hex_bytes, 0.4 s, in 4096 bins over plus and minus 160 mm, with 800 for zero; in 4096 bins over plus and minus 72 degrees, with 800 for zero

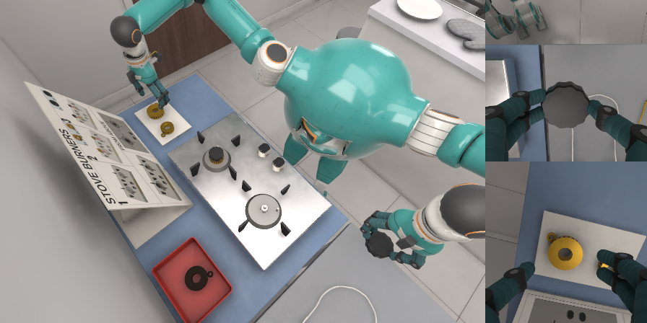R -273 640 584, 0 100 0, 86 0 -52, 72, tips 0 -45 145, 12 44 147, -12 44 147. L 333 555 106, 0 100 0, 61 0 -79, 45, tips 0 32 145, 12 -29 146, -12 -31 146. Base. Camera 721, 4 88 48, 100 -4 0

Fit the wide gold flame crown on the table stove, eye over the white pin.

7CB7F097A7FF8024506C4800800800800800800800800800800800800800800800C20800800800800800800800800800800800800
